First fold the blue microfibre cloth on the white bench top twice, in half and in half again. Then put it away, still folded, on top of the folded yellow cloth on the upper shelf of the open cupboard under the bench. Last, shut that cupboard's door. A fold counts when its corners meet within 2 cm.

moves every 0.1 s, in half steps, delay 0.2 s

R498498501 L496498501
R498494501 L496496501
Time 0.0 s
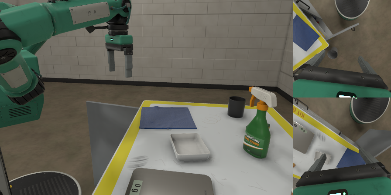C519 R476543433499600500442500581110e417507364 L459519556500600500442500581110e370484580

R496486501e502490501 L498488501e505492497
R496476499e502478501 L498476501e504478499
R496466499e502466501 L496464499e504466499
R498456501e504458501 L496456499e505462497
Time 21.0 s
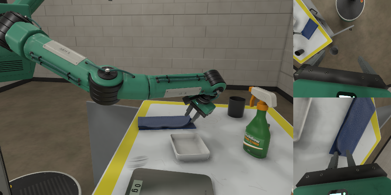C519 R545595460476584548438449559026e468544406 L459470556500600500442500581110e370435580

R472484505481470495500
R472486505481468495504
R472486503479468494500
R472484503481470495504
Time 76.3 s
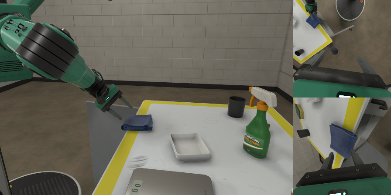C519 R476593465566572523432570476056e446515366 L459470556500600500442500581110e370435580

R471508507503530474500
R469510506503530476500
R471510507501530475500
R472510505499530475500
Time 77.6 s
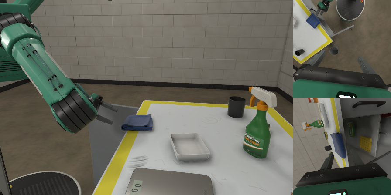C519 R464598467591541488460591505056e449559389 L459470556500600500442500581110e370435580

R530514496
R541518493501500502500
R541520493501500504500
R539516494
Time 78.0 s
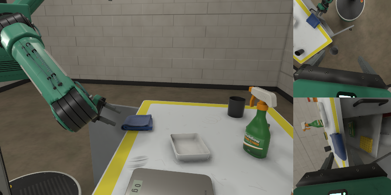C519 R468600466591541488460591505056e449557388 L459470556500600500442500581110e370435580

R535508495501500502500
R530504496
R528502495499500502500
R517500498
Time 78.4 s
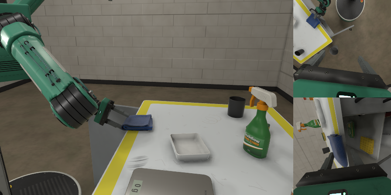C519 R477604465590543489457590506056e450554385 L459470556500600500442500581110e370435580

hold
hold
R496498501500500500486
hold
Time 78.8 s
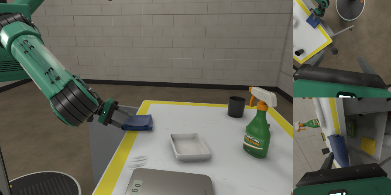C519 R480604465589544488457590506056e451552385 L459470556500600500442500581110e370435580

hold
hold
R498498499500500500486
hold
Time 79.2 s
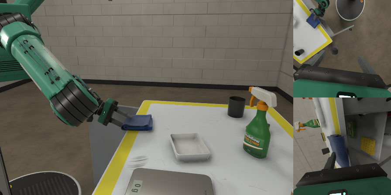C519 R480604465589544488457590506042e451552385 L459470556500600500442500581110e370435580

R498496499
R498496501500500500490
R498496501500500500490
R498498501500500500495
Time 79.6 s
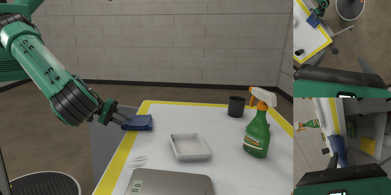C519 R480604465589544488456590506019e451552384 L459470556500600500442500581110e370435580

hold
R498498499500500500493
R498496499500500500493
R498496499501500498495
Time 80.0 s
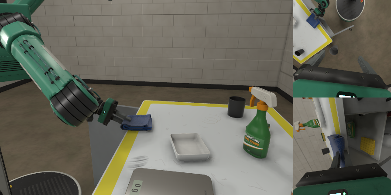C519 R480604465589544488456590506009e451552385 L459470556500600500442500581110e370435580

R498498501501500498495
hold
hold
R494494500
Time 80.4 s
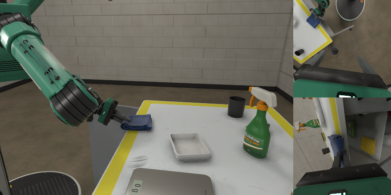C519 R480604465589544489457590506009e451551384 L459470556500600500442500581110e370435580

R483476502
R467458505
R449452513499502498500
R434460519499504496500
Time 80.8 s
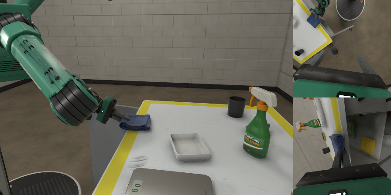C519 R478601465589544489456590506008e451551384 L459470556500600500442500581110e370435580

R439496525498504491500e475572537
R449536527497506487500e438604530
R451560528497508487500e411616529
R446570531497510487500e399612536
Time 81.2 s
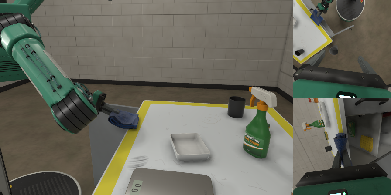C519 R467596468590542487458591506008e449559389 L459470556500600500442500581110e370435580

R442578536498510485500e391604542
R442582538496510484500e383594547
R447576533495508486500e386576543
R458560526497506489500e405552534
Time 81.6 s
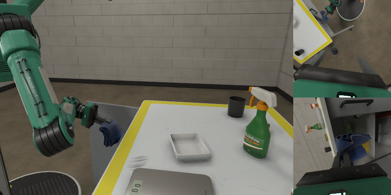C519 R455613476592532479469595507008e428583396 L459470556500600500442500581110e371435580

R470540517498504491500e435532526
R485518508e467516514
R495504503
hold
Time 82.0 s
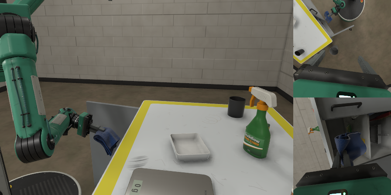C519 R447625480593525473476597506008e407595403 L459470556500600500442500581110e371435580

hold
hold
hold
hold
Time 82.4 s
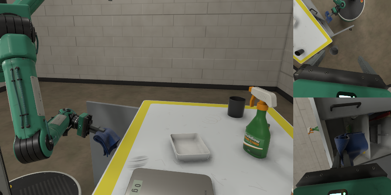C519 R447625480593525474476597507008e406596403 L459470556500600500442500581110e371435580

R498498499501500498500
hold
hold
hold
